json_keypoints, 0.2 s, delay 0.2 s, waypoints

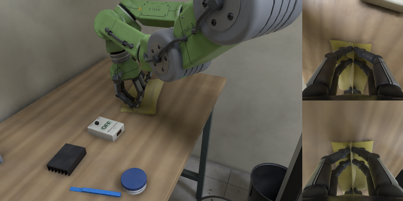R 481 -224 28, -20 -6 -98, -94 -26 21, 0, tips 18 -10 146, 18 3 147, -18 5 147, -18 -10 148. L 434 -55 28, -20 -6 -98, 94 26 -21, 0, tips 17 9 147, 18 -7 148, -18 -6 148, -18 10 147. Camera 70 523 462, 39 -75 -54, -90 -44 -3
{"right": {"points": [504.6, -217.4, 145.6, 490.1, -221.6, 26.2, 471.2, -226.7, 30.3], "thumb": [18.4, -10.4, 146.3], "index": [18.4, 3.3, 146.7], "middle": [-18.4, 5.0, 147.3], "ring": [-18.4, -9.7, 147.6]}, "left": {"points": [457.5, -48.5, 145.9, 443.2, -52.5, 26.4, 424.3, -57.7, 30.5], "thumb": [17.3, 8.8, 147.1], "index": [18.4, -6.6, 148.0], "middle": [-18.4, -6.0, 147.6], "ring": [-18.4, 9.7, 147.2]}}

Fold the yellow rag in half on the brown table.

{"right": {"points": [503.6, -218.2, 145.7, 490.1, -221.6, 26.1, 471.3, -226.9, 30.1], "thumb": [18.4, 12.8, 132.8], "index": [18.4, -30.3, 123.2], "middle": [-18.4, -30.9, 122.3], "ring": [-18.4, 26.7, 124.3]}, "left": {"points": [455.8, -48.3, 147.0, 442.6, -52.2, 27.4, 423.7, -57.5, 31.3], "thumb": [18.3, -17.0, 132.6], "index": [18.4, 29.2, 123.8], "middle": [-18.4, 30.6, 122.8], "ring": [-18.4, -26.1, 124.5]}}
